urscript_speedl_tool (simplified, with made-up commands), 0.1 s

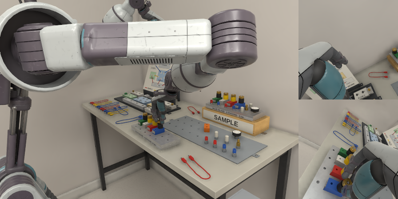R 26 423 1053, -2 100 6, -44 -6 89, 14, tips 20 39 153, 34 73 155, 8 75 154. L 50 46 1351, 0 100 0, -79 0 -62, 119, tips 22 14 152, 30 -130 154, 6 -130 154. Camera 1372, -2 29 96, 100 7 0

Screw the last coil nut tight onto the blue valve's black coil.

right: speedl(in_tool([0.000, 0.000, 0.000, 0.00, 0.00, 0.00]), a=5)
right: rq_move(254)
right: set_thumb([-0.002, -0.031, 0.007])
right: set_index([0.000, 0.000, 0.000])
right: set_middle([0.001, 0.014, 0.011])
left: speedl(in_tool([0.000, 0.000, 0.000, 0.00, 0.00, 0.00]), a=5)
left: rq_move(0)
left: set_thumb([0.000, 0.000, 0.000])
left: set_index([0.000, 0.000, 0.000])
left: set_middle([0.000, 0.000, 0.000])
